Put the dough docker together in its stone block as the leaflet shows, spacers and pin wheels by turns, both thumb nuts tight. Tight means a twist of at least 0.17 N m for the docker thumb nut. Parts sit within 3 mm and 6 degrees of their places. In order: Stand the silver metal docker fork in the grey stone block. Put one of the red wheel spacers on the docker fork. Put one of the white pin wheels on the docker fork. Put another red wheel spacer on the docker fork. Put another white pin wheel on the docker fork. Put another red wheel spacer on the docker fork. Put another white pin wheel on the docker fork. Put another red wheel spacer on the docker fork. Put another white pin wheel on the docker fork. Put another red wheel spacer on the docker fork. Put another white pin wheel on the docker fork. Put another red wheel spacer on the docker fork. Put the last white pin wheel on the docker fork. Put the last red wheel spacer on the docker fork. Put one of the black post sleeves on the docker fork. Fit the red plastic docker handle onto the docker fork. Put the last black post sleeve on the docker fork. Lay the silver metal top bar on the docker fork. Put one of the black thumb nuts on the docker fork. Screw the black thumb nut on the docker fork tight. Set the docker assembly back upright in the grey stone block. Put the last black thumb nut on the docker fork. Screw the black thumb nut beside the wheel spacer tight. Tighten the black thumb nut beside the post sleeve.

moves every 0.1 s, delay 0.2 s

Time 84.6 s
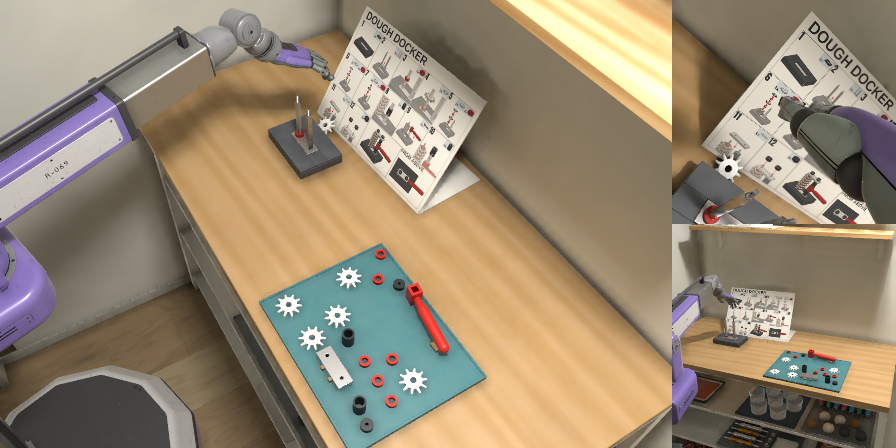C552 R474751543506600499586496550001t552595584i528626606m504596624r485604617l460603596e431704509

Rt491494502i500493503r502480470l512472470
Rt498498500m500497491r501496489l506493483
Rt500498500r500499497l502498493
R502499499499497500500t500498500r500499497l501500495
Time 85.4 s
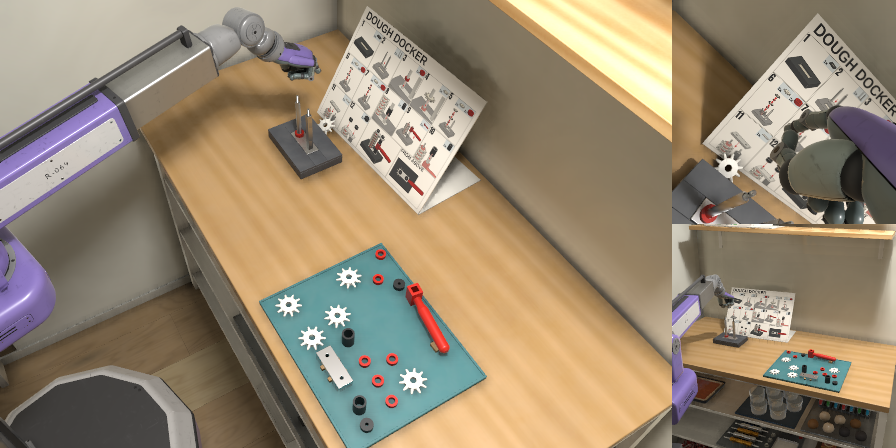C552 R475751543506600496583498556000t533578594i529610615m505528574r492526572l481529565e432704509

R513500497493484502500
R513500497493485502500r500500498
R513499497493485502500
R513498497492484502500
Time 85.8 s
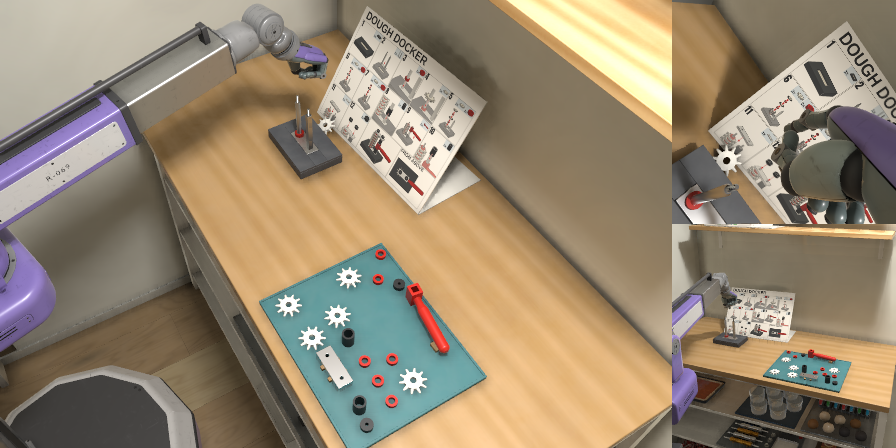C552 R480751542505599487569506572000t532578594i529610615m505528574r492526570l482528564e441702509

R513498497492484502500
R513499496493484502500
R512499496493485502500
R512499496493485502500
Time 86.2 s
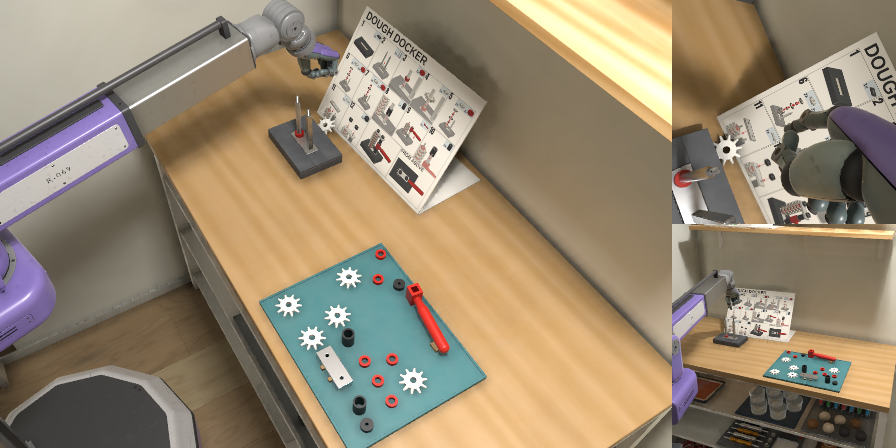C552 R486751541507597477551517584000t532578594i529610615m505528574r492526570l482528564e451700511

R512499497492485501500
R512500497492484501500
R512500497493484502500
R512500496493485502500
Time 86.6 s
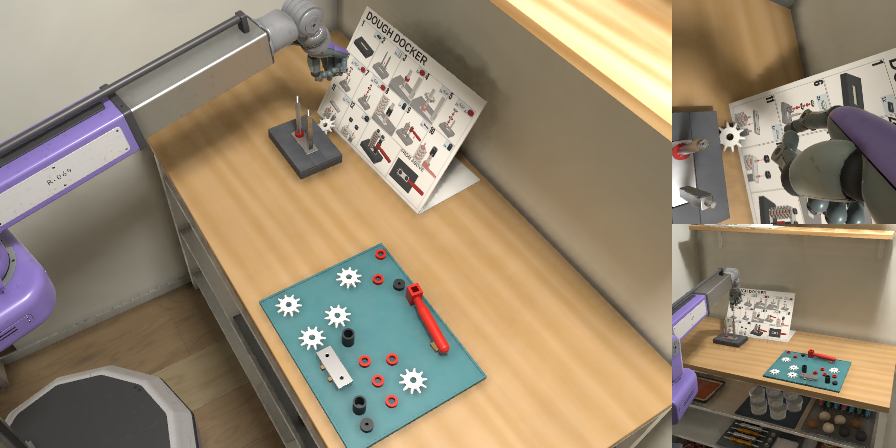C552 R491751540511594468531527591000t532578594i529610615m505528574r492526570l482528564e460698513

R512500496492485502500
R510501497493486502500
R508504498494487502500
R502511500496491501500
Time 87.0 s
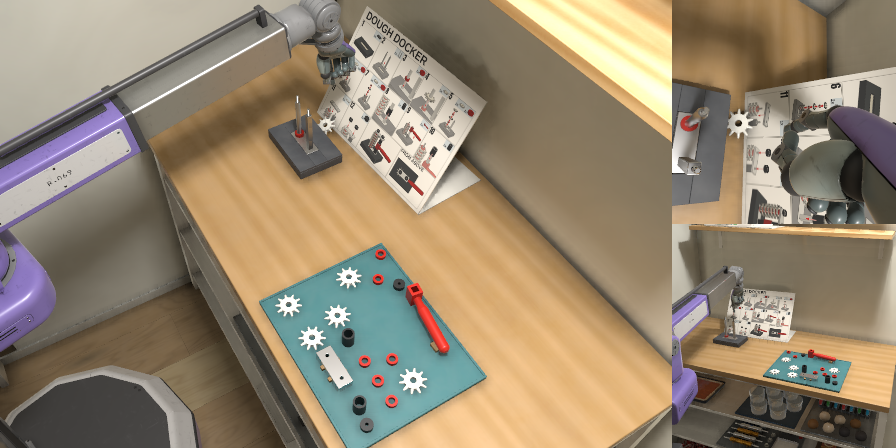C552 R496752539516591461510538592000t532578594i529610615m505528574r492526570l482528564e468698516

R496518502
R491523503499499500500
R489526504
R489525505
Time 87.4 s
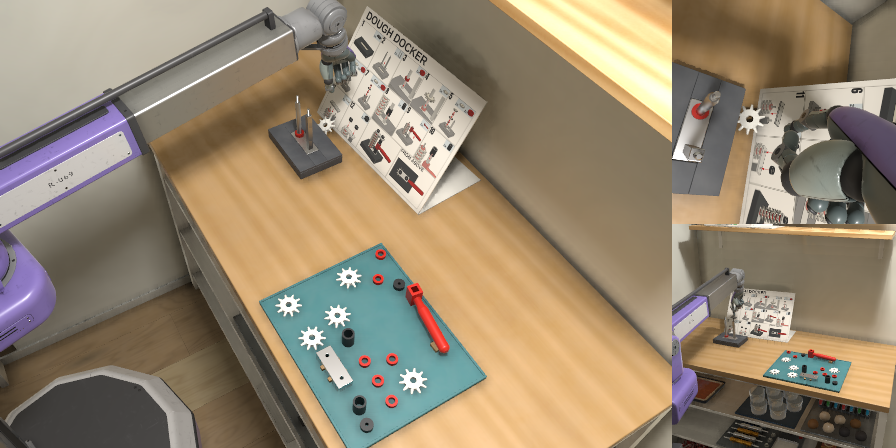C552 R497757539519589459500542591000t532578594i529610615m505528574r492526570l482528564e471701519

R491524504
R493521502
R496516501
R497513500
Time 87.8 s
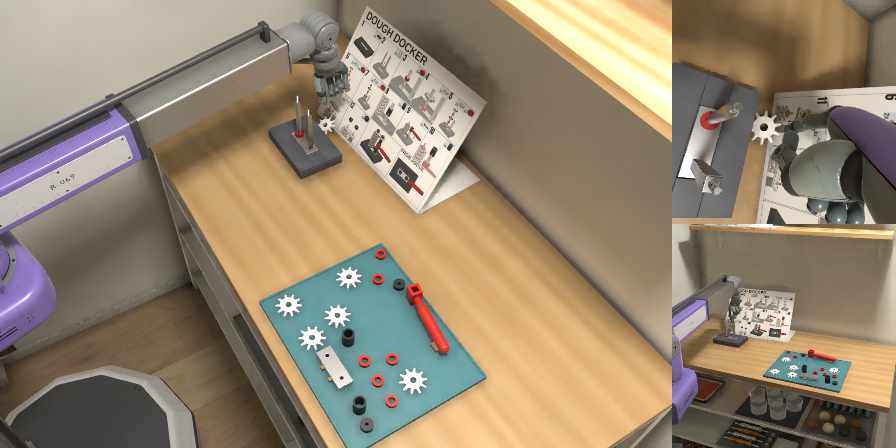C552 R493768541519589458500543590000t532578594i529610615m505528574r492526570l482528564e468710521

R499512499
R499512498
R500513498
R500513498
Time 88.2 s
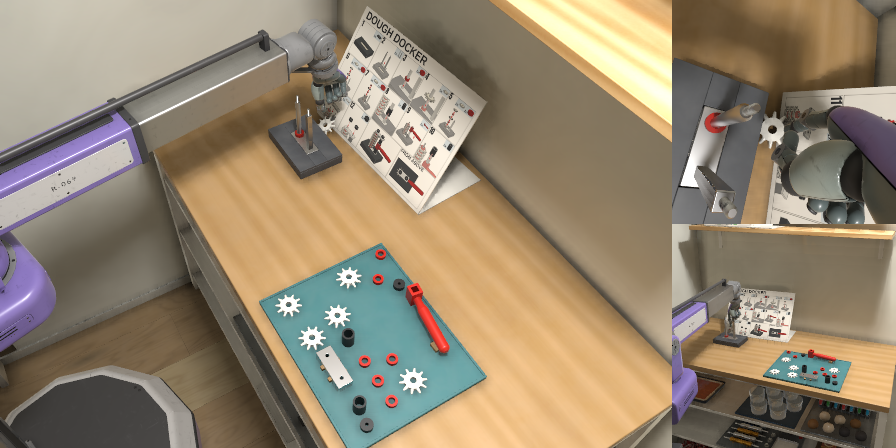C552 R492774541519589458500543590000t532578594i529610615m505528574r492526570l482528564e467716521

R500512499
R499509499
hold
hold
